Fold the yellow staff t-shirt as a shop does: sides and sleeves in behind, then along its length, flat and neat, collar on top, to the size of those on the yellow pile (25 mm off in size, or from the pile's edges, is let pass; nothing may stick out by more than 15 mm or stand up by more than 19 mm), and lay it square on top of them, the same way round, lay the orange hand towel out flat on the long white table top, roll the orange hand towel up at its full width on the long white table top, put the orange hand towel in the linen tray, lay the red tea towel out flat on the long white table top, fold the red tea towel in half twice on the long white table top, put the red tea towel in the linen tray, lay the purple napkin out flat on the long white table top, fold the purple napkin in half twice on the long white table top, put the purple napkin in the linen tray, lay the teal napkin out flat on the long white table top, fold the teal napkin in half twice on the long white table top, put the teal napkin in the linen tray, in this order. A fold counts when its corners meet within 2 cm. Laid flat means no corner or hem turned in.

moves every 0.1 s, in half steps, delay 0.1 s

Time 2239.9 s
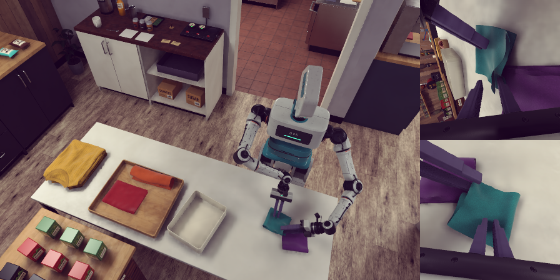C550 R605929447484584447404500529013e548844501 L610924422417553518552585489033e711875469

hold
hold
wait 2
L496500500
L494500502500500500490
L498504500
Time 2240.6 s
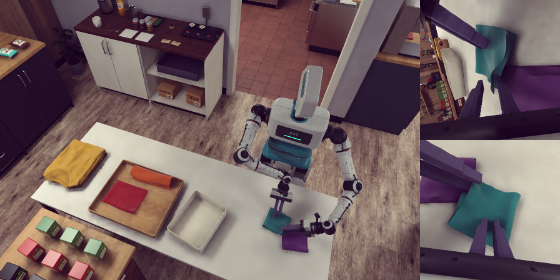C550 R605929447484584447404500529013e548844501 L610924422417553518552585489030e711875469

L504508500500500500480
L506510500
L506510498
hold
L502504500500500500496
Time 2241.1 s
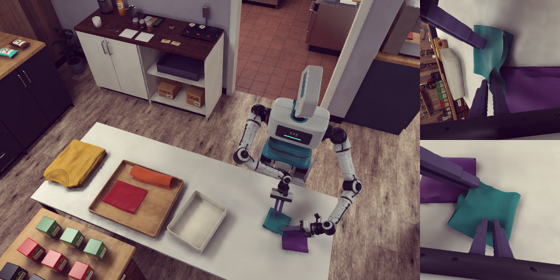C550 R605929447484584447404500529013e548844501 L611926422417553518551585489010e711876469

L502504500
L502504500500498500495
L502504500
L504504500500500500500
hold
